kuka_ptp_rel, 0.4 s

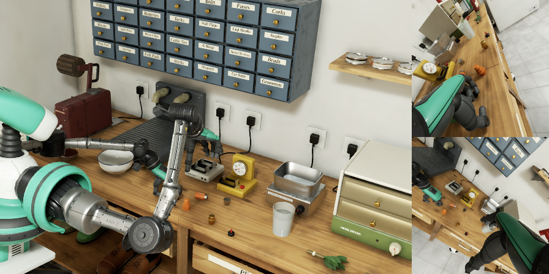R joints 26 83 40 105 88 -111 11, 367 -470 330, 0 0 -100, 100 0 0, 96, tips 15 -12 123, 21 106 124, 4 106 125, -13 107 122, -28 104 102. L joints 89 -6 -84 57 83 -54 -10, 542 -218 9, 0 0 -100, -34 94 0, 19, tips 17 -23 107, 17 -71 108, 6 -43 74, -10 -40 66, -21 -39 60. Torso joints 205. Camera -702 -1159 1018, 76 48 -43, 54 -84 3

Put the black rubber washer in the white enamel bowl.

L: PTP_REL {A1 -0.11, A2 -0.93, A3 0.54, A4 -1.74, A5 0.70, A6 -0.34, A7 -1.98}
L: GRIP(18.5)
